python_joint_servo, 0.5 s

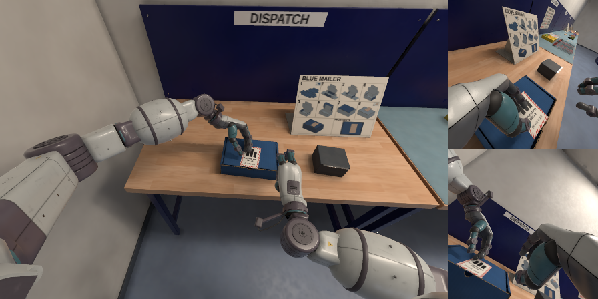R joints 20 56 -65 136 -59 -76 93, 494 -177 163, 82 -7 -57, 57 -5 82, 37, tips 21 30 153, 30 87 155, 5 87 154. L joints 65 32 -73 85 101 -58 14, 615 -53 108, -61 -38 -70, -69 68 25, 26, tips 21 -35 153, 30 -81 155, 6 -81 155. Torso joints 568. Base. Camera 104 4 695, 65 3 -76, 5 -100 0
right.servo_j([0.352, 0.972, -1.127, 2.371, -1.028, -1.333, 1.624])
right.gripper.move(0.037)
right.move_thumb(0.021, 0.030, 0.153)
right.move_index(0.030, 0.087, 0.155)
right.move_middle(0.005, 0.087, 0.154)
left.servo_j([1.142, 0.560, -1.280, 1.482, 1.766, -1.008, 0.237])
left.gripper.move(0.026)
left.move_thumb(0.021, -0.035, 0.153)
left.move_index(0.030, -0.081, 0.155)
left.move_middle(0.006, -0.081, 0.155)
torso.move(0.568)
base.move(0.000, 0.000, 0.000)

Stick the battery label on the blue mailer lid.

right.servo_j([0.354, 0.972, -1.126, 2.370, -1.026, -1.332, 1.623])
right.gripper.move(0.038)
left.servo_j([1.148, 0.539, -1.269, 1.426, 1.783, -1.032, 0.205])
left.gripper.move(0.030)
left.move_middle(0.005, -0.089, 0.157)
